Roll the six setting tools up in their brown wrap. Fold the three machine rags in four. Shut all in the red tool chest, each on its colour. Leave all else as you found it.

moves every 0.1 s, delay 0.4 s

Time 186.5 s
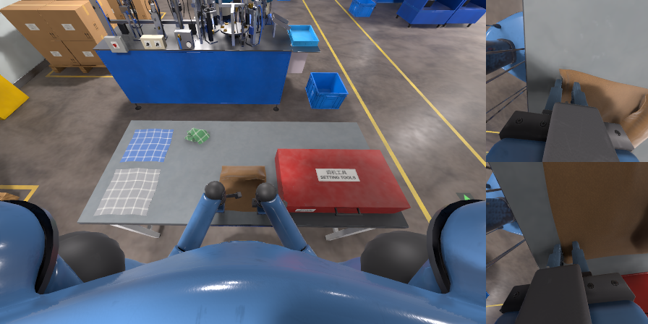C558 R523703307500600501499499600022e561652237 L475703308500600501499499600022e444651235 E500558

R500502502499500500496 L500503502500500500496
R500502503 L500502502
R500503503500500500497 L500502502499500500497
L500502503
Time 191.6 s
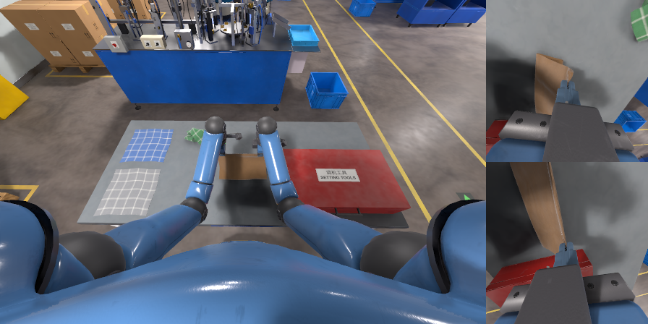C558 R523670369500599513499487599003e544641288 L474670369500599513499487599002e458641287 E500558

R501517515496500500500 L499517513496500500500
R501519513497500500500 L499518512497500500500
R500520510497500500500 L499519510497500500500
R500520508 L499520508
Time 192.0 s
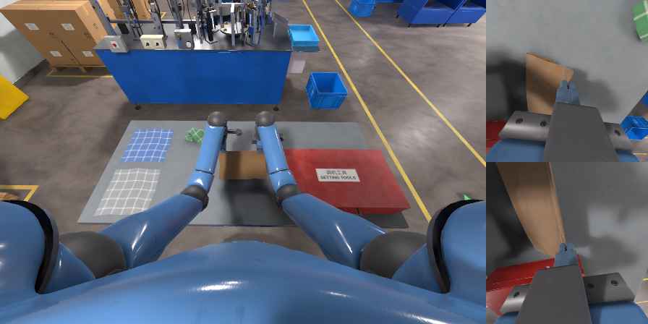C558 R523676377500600505499495600003e543635297 L474676377499600506499494600002e459635296 E500558

R500520507 L500521508
R501522505 L501521506
R501523503 L501520503
R500522501 L501519501
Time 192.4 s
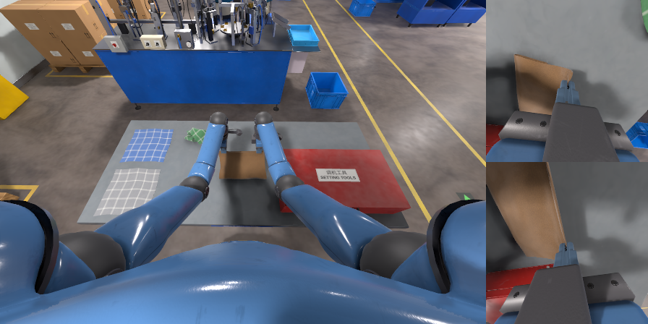C558 R523685382500600500499500600003e542629304 L474685382500600500499500600002e459630302 E500558

R499518499 L500518500
R499513498 L499514499
R500509498 L499510498
R500504498 L500505498
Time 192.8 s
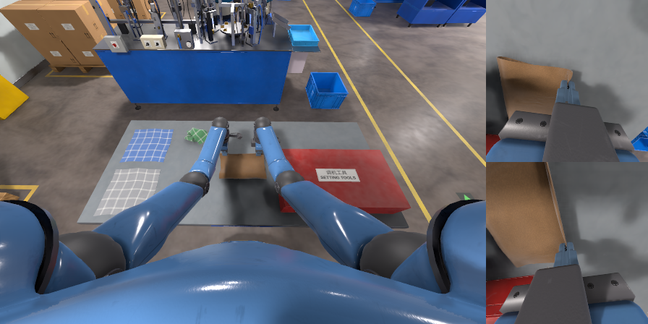C558 R523695384500600500499500600003e541627307 L474694384500600501499499600002e460627306 E500558

R500501499
hold
hold
hold
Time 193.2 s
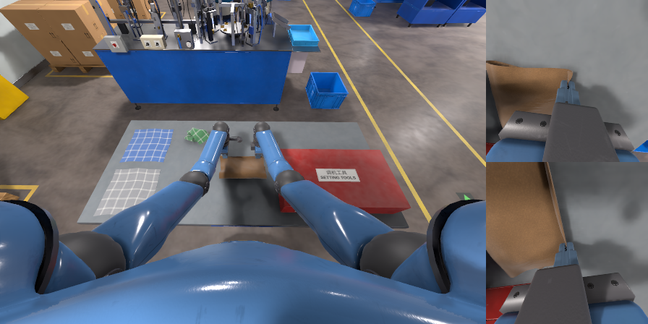C558 R523700384500600500499500600003e541626307 L474700383500600501499499600002e460627306 E500558

hold
hold
hold
R500500501 L500500501
